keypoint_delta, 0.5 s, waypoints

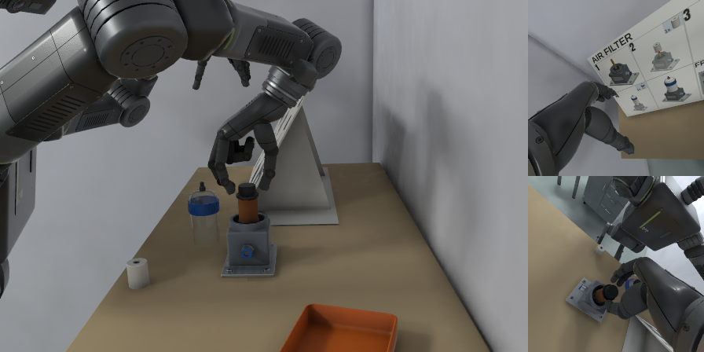R -36 227 805, 1 100 0, -100 1 -3, 36, tips 15 21 124, 24 72 126, 6 72 125, -10 40 66, -21 39 60. L -106 119 1295, 0 100 0, -97 0 -23, 96, tips 15 12 123, 21 -106 124, 4 -106 125, -13 -107 122, -28 -104 102. Base. Camera 357, -1 26 97, 100 4 0

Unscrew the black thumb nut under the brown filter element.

R500501498469500466528499536t500509500i500494500m500490500r500500500l500500499 L500499499500501500500500500 B500500500
